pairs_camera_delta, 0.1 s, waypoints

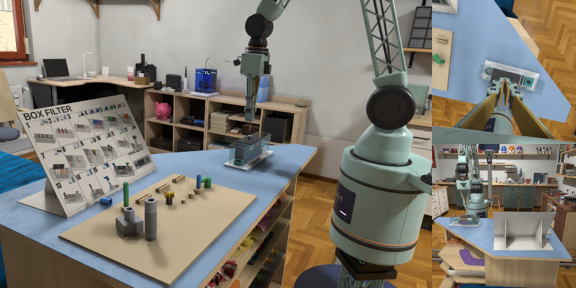R 135 -113 1337, -8 96 27, 40 -22 89, 2. Base. Camera 465, 6 -96 -29

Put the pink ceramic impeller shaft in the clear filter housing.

position x=+46 y=-9 z=+85 rotation rx=+1.5 ry=+1.0 rz=-0.7 grip=-2 | base forward=+0 left=+0 turn_left=+0.0
